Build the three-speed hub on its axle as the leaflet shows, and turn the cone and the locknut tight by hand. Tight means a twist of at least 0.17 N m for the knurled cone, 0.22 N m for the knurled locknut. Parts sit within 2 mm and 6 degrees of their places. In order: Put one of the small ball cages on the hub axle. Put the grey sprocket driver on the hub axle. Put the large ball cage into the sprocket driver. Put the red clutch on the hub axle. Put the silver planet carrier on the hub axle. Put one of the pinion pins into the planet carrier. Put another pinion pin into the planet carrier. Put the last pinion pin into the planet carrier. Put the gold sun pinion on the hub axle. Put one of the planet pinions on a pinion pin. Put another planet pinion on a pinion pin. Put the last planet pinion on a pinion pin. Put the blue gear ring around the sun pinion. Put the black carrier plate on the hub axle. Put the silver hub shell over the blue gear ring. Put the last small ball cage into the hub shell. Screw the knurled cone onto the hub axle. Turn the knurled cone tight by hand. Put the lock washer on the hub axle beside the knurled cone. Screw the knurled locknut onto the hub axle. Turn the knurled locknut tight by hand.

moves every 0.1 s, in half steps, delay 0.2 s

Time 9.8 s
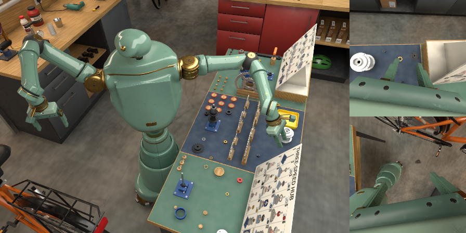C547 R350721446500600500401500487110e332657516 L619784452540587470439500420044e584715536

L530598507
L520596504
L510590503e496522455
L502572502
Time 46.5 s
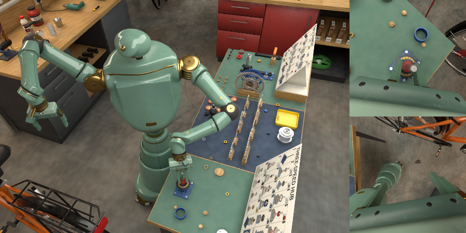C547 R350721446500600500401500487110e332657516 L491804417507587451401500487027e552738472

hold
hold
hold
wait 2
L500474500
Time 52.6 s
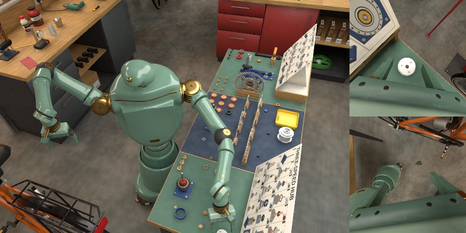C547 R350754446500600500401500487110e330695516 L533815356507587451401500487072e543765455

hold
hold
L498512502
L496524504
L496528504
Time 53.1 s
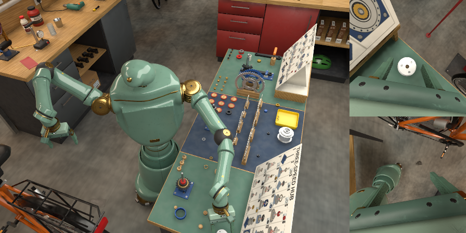C547 R350754446500600500401500487110e330695516 L533815356507587450401500487072e543766455

L498524502
L500512502
L502504502
hold
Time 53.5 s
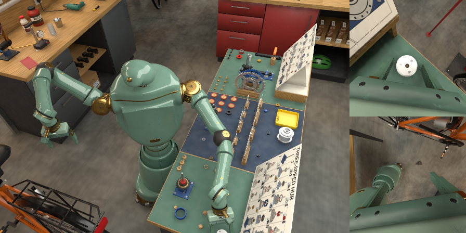C547 R350754446500600500401500487110e330695516 L532821356507587450401500487072e542768455

hold
L500498500500500500476
hold
hold
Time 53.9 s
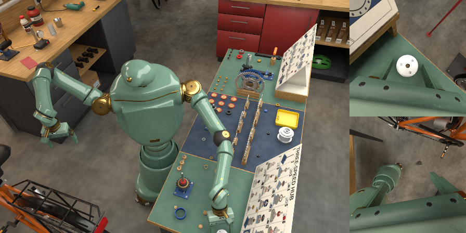C547 R350754446500600500401500487110e330695516 L533821357507587450401500487072e542768455

hold
L500496502
L500482502500500500492
L500466502
L500462500
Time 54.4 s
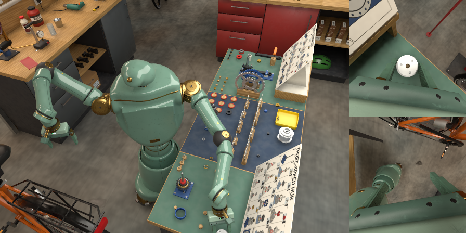C547 R350754446500600500401500487110e330695516 L533821357507587451401500487054e542768455

L500468500
L500482502
hold
hold
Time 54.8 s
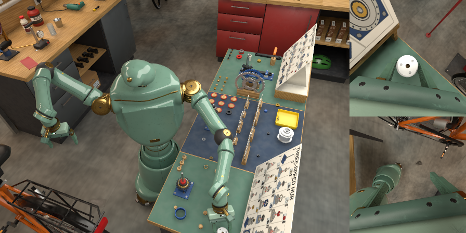C547 R350754446500600500401500487110e330695516 L533814357507587451401500487054e544765455

L495482508
L486468517
L477478534e533492517
L464496549e538500525
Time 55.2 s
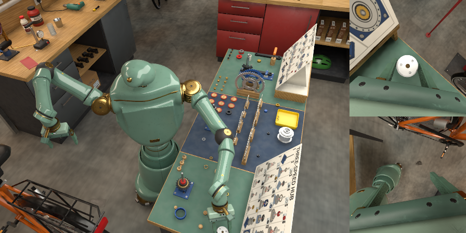C547 R350754446500600500401500487110e330695516 L532811358507587450401500487054e546764456

L450506566
L441510577
L439514581
L443514577502502502500
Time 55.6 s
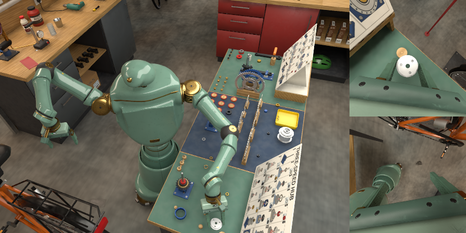C547 R350754446500600500401500487110e330695516 L523810370507586450401500487054e554765462

L457510560
L470508542
L484504521
hold
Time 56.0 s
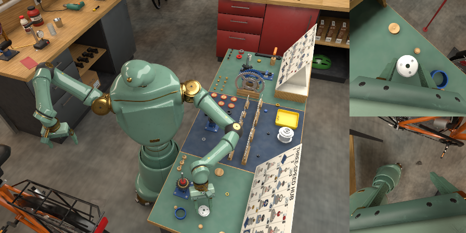C547 R350754446500600500401500487110e330695516 L512813385506586450401500488054e558767466

hold
hold
hold
R500490502e500490500 L502488502e500490502
R500476502e504474502 L502474502e497478506
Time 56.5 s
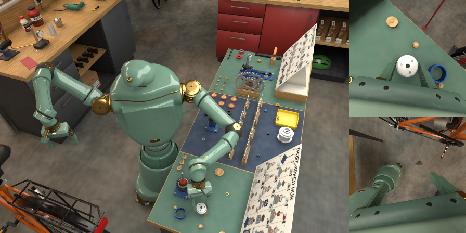C547 R350754446500600500401500487110e330695516 L511813386506587450401500488054e558767466

R500464504e506458505 L502460502498500500500e493468507
R500454504e509448507 L500452504e493460507
R498450504e506452505 L500448502e491458507
R500454502e500454502 L500452502e491458507
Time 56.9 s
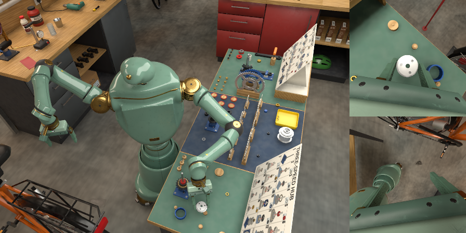C547 R350748447500600500401500487110e331686517 L511807386506586450401500488054e557760467

R500456500e500456500 L498456502e491458507
R500458500e504450502 L500458500e492458505
R500458500e504452502 L500458500e492458505
R500456500e500456502 L500456502e492460505
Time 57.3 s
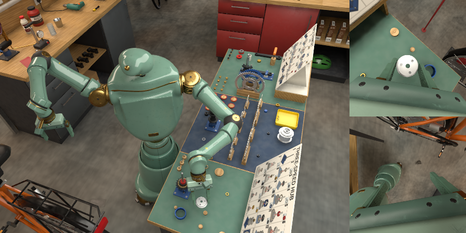C547 R350737447500600500401500487110e332675517 L511796386506586450401500488054e555751469

R500458500e502454502 L500458502e492460505
R500460500e506452501 L500460500e492460505
R500460500e504454500 L500460500e492462505
R500466500e506454499 L500466500e492466505
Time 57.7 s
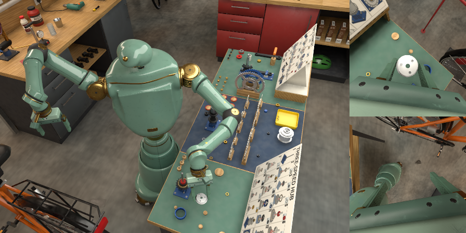C547 R350728447500600500401500487110e332665517 L511787386506586450401500488054e553742470

R500478500e500460496 L500478502e492472505
R500490500 Le494488503
hold
L500498500500500500500
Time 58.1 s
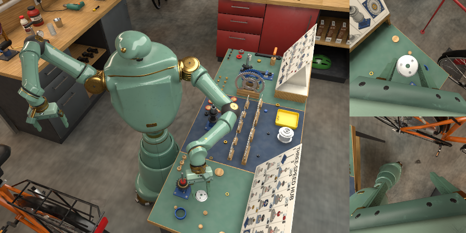C547 R350722446500600500401500487110e332657516 L511781386506586450401500488054e552736471

hold
hold
R500498502 L484492525
L466490549
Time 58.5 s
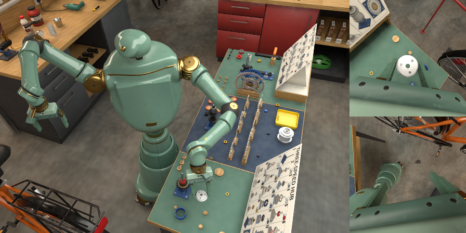C547 R350722446500600500401500487110e332657516 L511781386506586450401500488054e552737471

L454490568502498500500
L449488582
L444488588
L447490584
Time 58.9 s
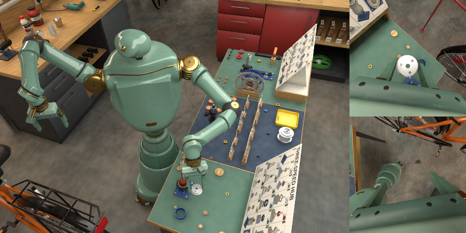C547 R350722446500600500401500487110e332657516 L503779398506586450401499487054e555736474

L454496570
L465504551
L477518534
L488526519
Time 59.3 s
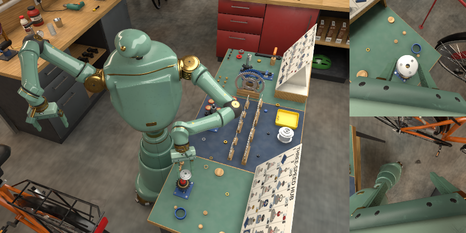C547 R350722446500600500401500487110e332657516 L493778414506587450401499487054e554737473

L495518508
hold
hold
L500498502
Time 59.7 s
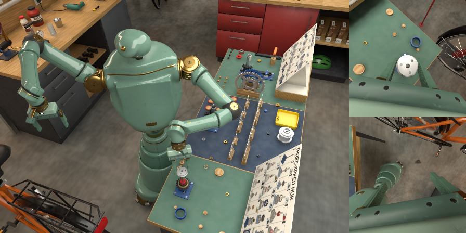C547 R350722446500600500401500487110e332657516 L491782418506587451401500487054e554739474

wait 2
L500502500
L502508498500498498500
L502512500
L500514500500500500500
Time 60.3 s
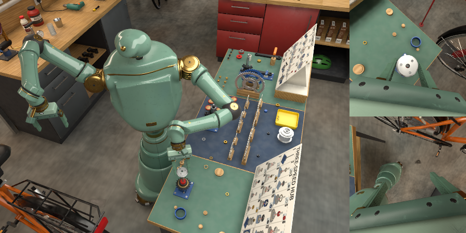C547 R350722446500600500401500487110e332657516 L491783418507587451401500486054e553739474

hold
L502504500
hold
hold
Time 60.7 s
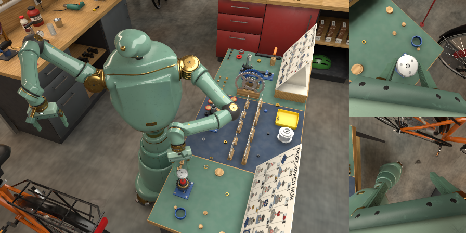C547 R350722446500600500401500487110e332657516 L491785417507587451401500486054e553740474

L502530500
L502562500
L502570500
L502566500
L502546500
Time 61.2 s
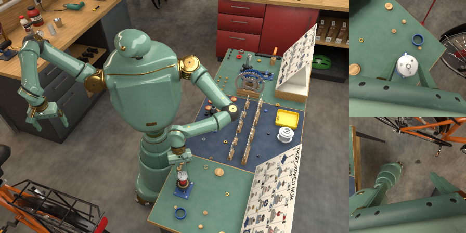C547 R350722446500600500401500487110e332657516 L491794417507587451401500486054e552746476

L502526500
L502512500
hold
hold
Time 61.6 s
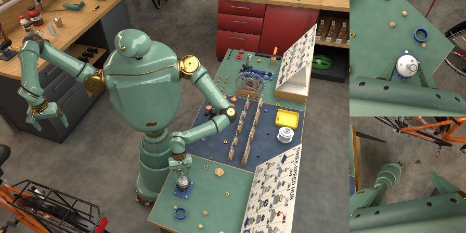C547 R350722446500600500401500487110e332657516 L491803417507587451401500486054e551749477

L502500500500500500515
L502500500500500500511
L500500500
hold
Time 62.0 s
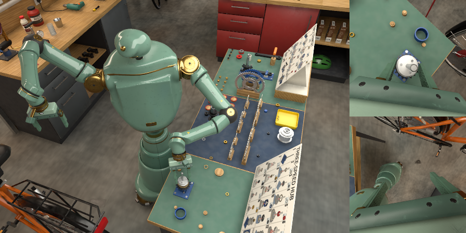C547 R350722446500600500401500487110e332657516 L491803417507587451401500486068e551749477

L498482502
L500454502
L500428500
L500410500
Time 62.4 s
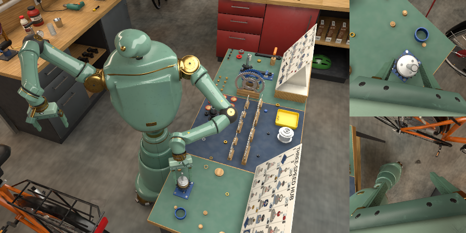C547 R350722446500600500401500487110e332657516 L491801418507587451401500486065e552747477

L500412504502502500500
L499430508504504500500
L497464516508508501460
L494504526514512501460
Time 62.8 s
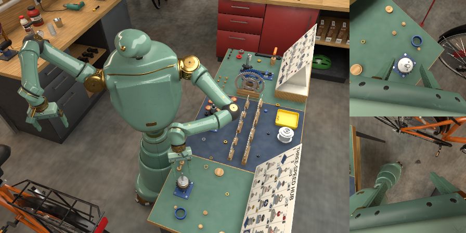C547 R350722446500600500401500487110e332657516 L491782418506587451401500487065e554738474

L491536535520518500468
L490554545524524500500
L490560551526526500500
L489560553526526498500
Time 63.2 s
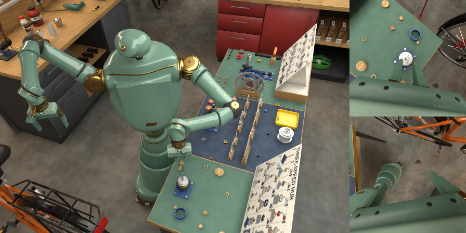C547 R350722446500600500401500487110e332657516 L489785424501592462400500499022e555739475

L489560553526526496500
L489560553526528496500
L490558551527526494500
L492556551525524494500
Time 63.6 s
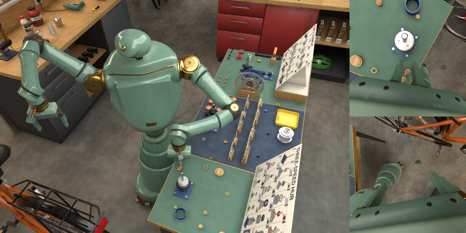C547 R350722446500600500401500487110e332657516 L487799436497598482402501520022e554744477

L494548542519520494500
L496536528512514495500
L497522514506506499500
L499510506502502500500
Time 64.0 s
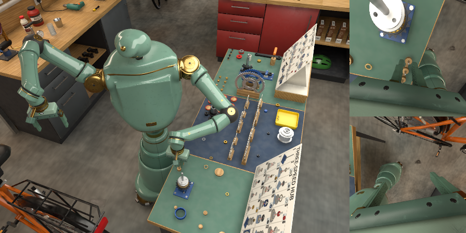C547 R350722446500600500401500487110e332657516 L485811446500600498407501536022e551749477

hold
L500498500
hold
L498506500
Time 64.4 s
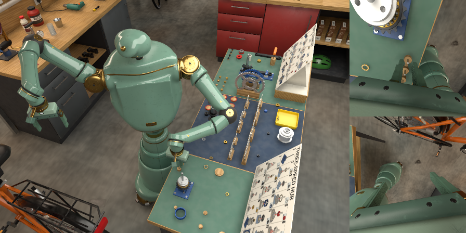C547 R350722446500600500401500487110e332657516 L485813447500600500408500538022e550749477

L498518500
L498524498
L500524500
L500516502
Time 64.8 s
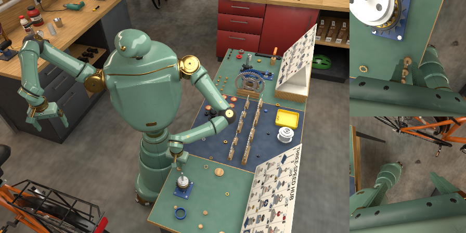C547 R350722446500600500401500487110e332657516 L485816447500600500407500538022e549751477

L500506500500500500500
hold
hold
L500500502500500500478
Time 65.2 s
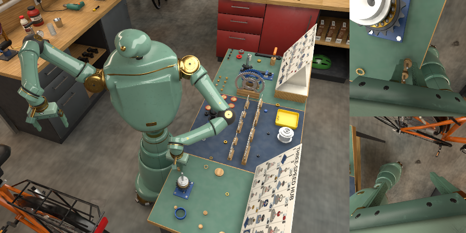C547 R350722446500600500401500487110e332657516 L485818447500600500407500538022e549752478

hold
hold
L500498500
L500496500
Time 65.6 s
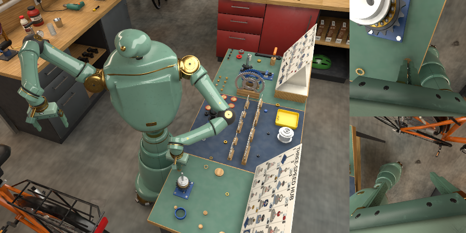C547 R350722446500600500401500487110e332657516 L485819447500600500407500538005e549752478

L500482500
L500466500
L500464500e505488494
L500472500
L500486500
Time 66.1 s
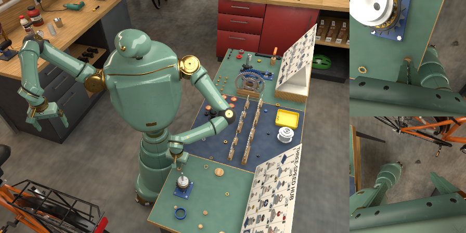C547 R350722446500600500401500487110e332657516 L484814447500600500408500538005e550750477

L500494500
hold
hold
L501478490
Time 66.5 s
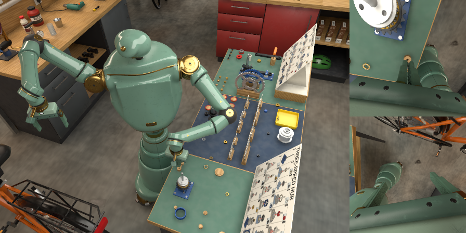C547 R350722446500600500401500487110e333657516 L484811447500600500407500538005e550749476

L502454478
L505434464
L506418454
L506410448
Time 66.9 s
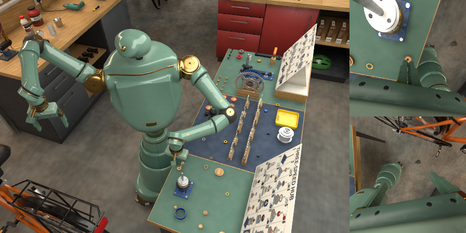C547 R350722446500600500401500487110e333657516 L485804443500600500408500538005e550743473

L509410445
L509418447
L506430448
L507454440
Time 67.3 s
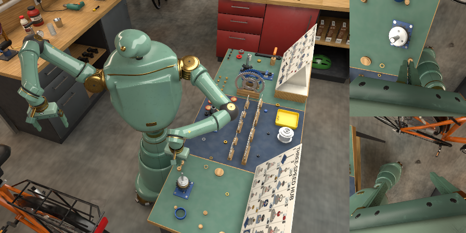C547 R350722446500600500401500487110e333657516 L486784432500600500407500538005e549731467

L510480437
L509508445
L506534458
L502560478
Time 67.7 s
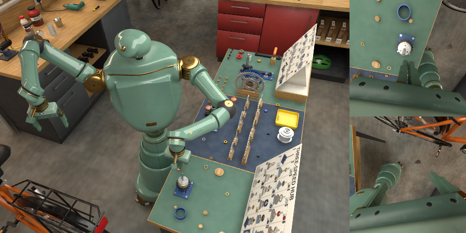C547 R350722446500600500401500487110e333657516 L488776418500600501407500538005e543727463

L501576494
L500568500
L500552500
L500528502
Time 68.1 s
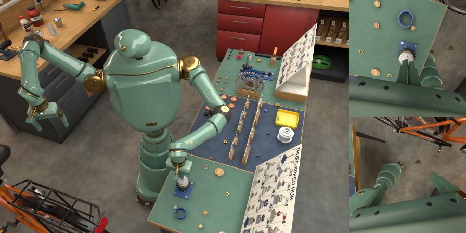C547 R350722446500600500401500487110e333657516 L488790414500600501407500538005e540736464

hold
L502502502
hold
hold
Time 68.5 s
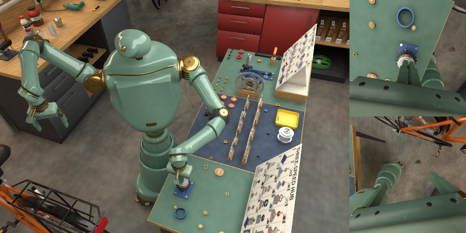C547 R350722446500600500401500487110e333657516 L488795414500600500408500538005e540739465

L500498500
hold
L498498500
hold
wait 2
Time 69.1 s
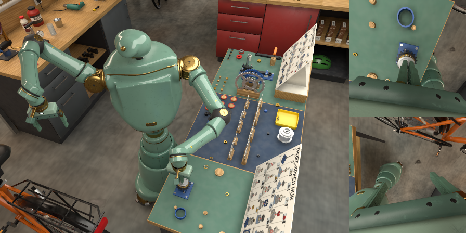C547 R350722446500600500401500487110e333657516 L488795414500600500407500538005e540738464

L502504500
L502510498
L502514500
L500514500
L500510500
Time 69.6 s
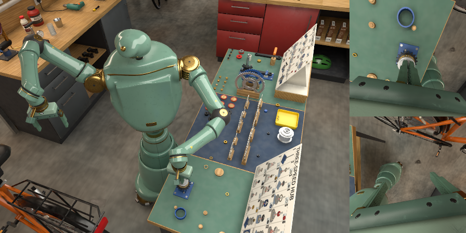C547 R350722446500600500401500487110e333657516 L489796414500600500407500538005e540740465

hold
hold
hold
L498500500
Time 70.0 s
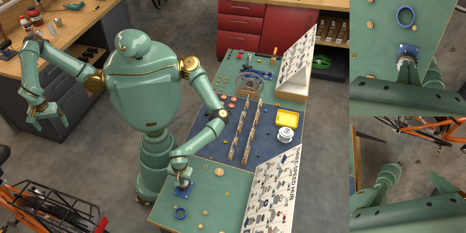C547 R350722446500600500401500487110e333657516 L489798414500600501408500538005e539740465

L498502502
hold
hold
hold
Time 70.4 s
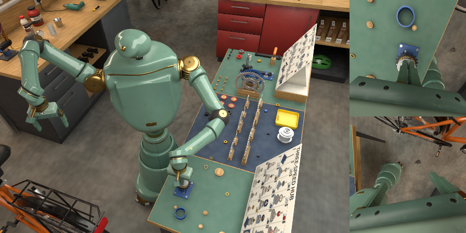C547 R350722446500600500401500487110e333657516 L488799414501600500407500538005e539741465

L498502500500500500515
L498502500500500500511
hold
hold
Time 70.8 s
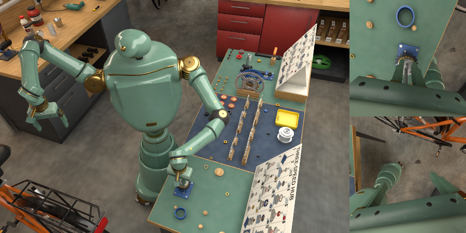C547 R350722446500600500401500487110e333657516 L488799414501600500407500538020e539741465

L502484502
L502458500
L500438500
L500428502
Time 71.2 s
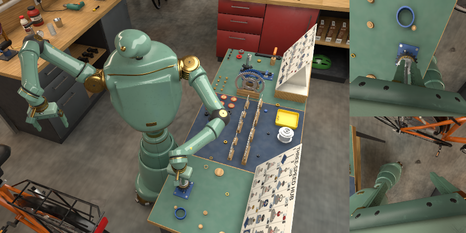C547 R350722446500600500401500487110e333657516 L488795414500600500408500538016e540738464

L501434512500500500506
L500450528
L500470546
L502492564502500500500
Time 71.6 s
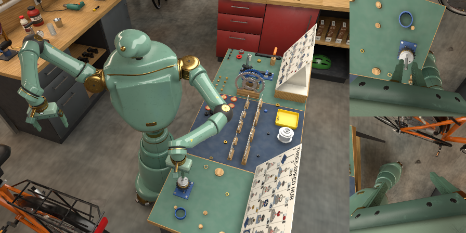C547 R350722446500600500401500487110e333657516 L488781417500600499407500538022e543730464

L502514574
L501536578
L501554576
L502568572
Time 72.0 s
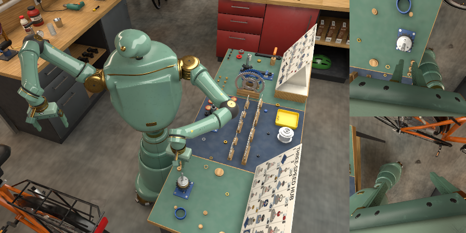C547 R350722446500600500401500487110e333657516 L489783432500600500407500538022e551731469

L500572570
L502574570
L502572566
L501564560
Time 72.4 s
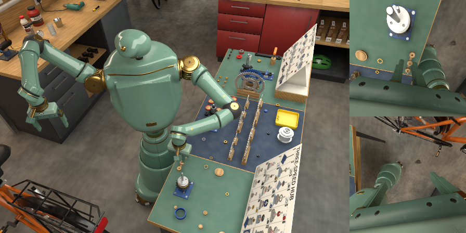C547 R350722446500600500401500487110e333657516 L489799448500600500407500538022e556741476

L500552548
L501540530
L501524514
hold
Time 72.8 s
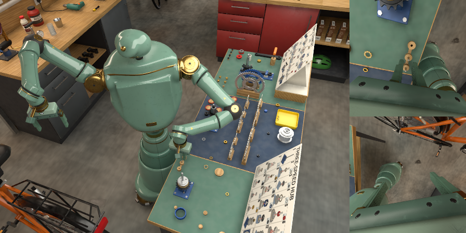C547 R350722446500600500401500487110e333657516 L489811458500600500407500538022e557749482

hold
hold
L500512500e497514506
L500524500
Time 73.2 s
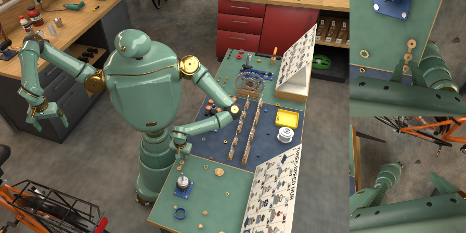C547 R350722446500600500401500487110e333657516 L489812459500600500407500538022e557749483

L498526500
L498520500
L500512502
hold
